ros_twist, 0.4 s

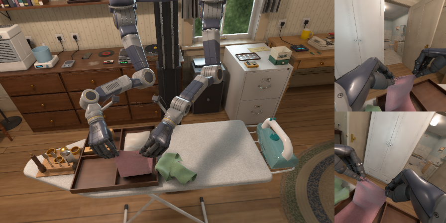R 619 -268 1047, 28 34 -90, 95 5 31, 0, tips 16 38 125, 22 50 126, 5 47 126, -12 47 122, -27 49 110. L 621 -160 1046, 20 -72 -67, -94 4 -34, 0, tips 13 -40 125, 20 -50 125, 5 -50 126, -13 -47 122, -28 -49 109. Base. Camera 1123 -77 1649, -77 3 -64, 8 100 -5

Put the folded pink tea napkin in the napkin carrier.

right_twist: {linear: {x: 0.045, y: 0.004, z: -0.045}, angular: {x: -0.01, y: -0.04, z: -0.01}}
right_gripper: {position: 0.000}
right_thumb: {thumb_x: 0.000, thumb_y: 0.000, thumb_z: 0.000}
right_index: {index_x: 0.000, index_y: 0.000, index_z: 0.000}
right_middle: {middle_x: 0.000, middle_y: 0.000, middle_z: 0.000}
right_ring: {ring_x: 0.000, ring_y: 0.000, ring_z: 0.000}
right_little: {little_x: 0.000, little_y: 0.000, little_z: 0.000}
left_twist: {linear: {x: 0.045, y: 0.001, z: -0.046}, angular: {x: 0.02, y: -0.05, z: 0.02}}
left_gripper: {position: 0.000}
left_thumb: {thumb_x: 0.000, thumb_y: 0.000, thumb_z: 0.000}
left_index: {index_x: 0.000, index_y: 0.000, index_z: 0.000}
left_middle: {middle_x: 0.000, middle_y: 0.000, middle_z: 0.000}
left_ring: {ring_x: 0.000, ring_y: 0.000, ring_z: 0.000}
left_little: {little_x: 0.000, little_y: 0.000, little_z: 0.000}
cmd_vel: {linear: {x: 0.000, y: 0.000}, angular: {z: 0.000}}
